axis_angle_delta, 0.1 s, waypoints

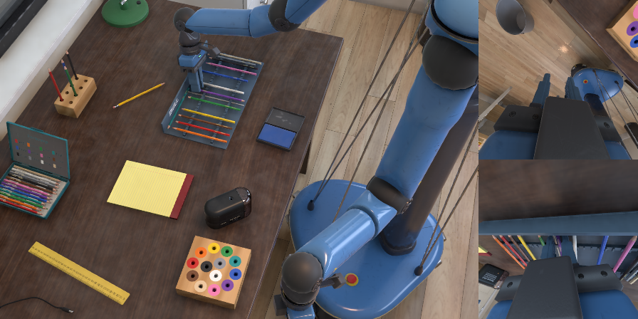R 509 -386 30, -3 31 -95, -47 -84 -26, 16. L 402 461 163, 3 7 -100, -1 -100 -7, 32. Base. Camera 564 850 1357, -8 -57 -82, -98 18 -2

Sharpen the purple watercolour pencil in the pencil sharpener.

right position: 0.1 0.1 -0.6; rotation: -0.72 -0.69 0.11 0.4
left position: 0.0 0.0 0.0; rotation: 0.61 0.71 0.36 0.4
base: 0.1 0.0 0.1
